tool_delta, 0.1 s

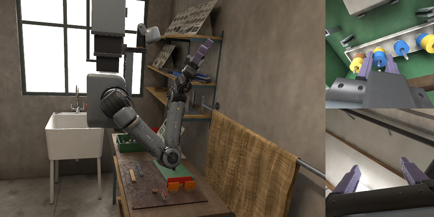R 177 -9 1028, 34 -85 -40, 37 -27 89, 94. L -181 851 1988, 0 100 0, 98 0 -21, 32. Base. Camera 914, 2 25 97, 100 -8 0

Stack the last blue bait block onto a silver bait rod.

L500500500500500500514 B500500500
